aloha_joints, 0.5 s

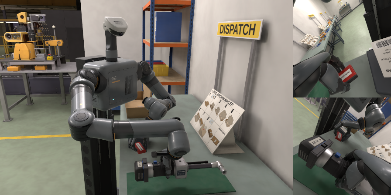R joints 53 51 -54 89 108 -89 -90, 517 -153 939, 0 0 -100, -69 73 0, 43, tips 17 20 123, 27 79 124, 6 80 125, -16 89 121. L joints 25 33 -57 132 65 -81 -38, 281 -53 928, -1 -1 -100, 50 86 -1, 40, tips 17 -16 124, 26 -72 125, 6 -72 125, -15 -71 121. Torso joints 726. Base. Camera 898 -812 1522, -57 76 -31, 80 60 1
[0.436, 0.568, -0.992, 2.305, 1.132, -1.415, -0.659, 0.42, 0.017, -0.016, 0.124, 0.026, -0.072, 0.125, 0.006, -0.072, 0.125, -0.015, -0.071, 0.121, 0.917, 0.887, -0.934, 1.556, 1.891, -1.555, -1.577, 0.45, 0.017, 0.020, 0.123, 0.027, 0.079, 0.124, 0.006, 0.080, 0.125, -0.016, 0.089, 0.121, 0.726, 0.000, 0.000, 0.000]

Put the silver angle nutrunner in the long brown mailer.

[0.458, 0.541, -0.982, 2.291, 1.130, -1.424, -0.621, 0.27, 0.019, -0.034, 0.121, 0.025, -0.061, 0.123, 0.006, -0.067, 0.123, -0.015, -0.069, 0.121, 0.972, 1.019, -0.833, 1.670, 2.015, -1.631, -1.453, 0.29, 0.019, 0.050, 0.114, 0.026, 0.061, 0.121, 0.006, 0.069, 0.122, -0.016, 0.084, 0.121, 0.726, 0.000, 0.000, 0.000]
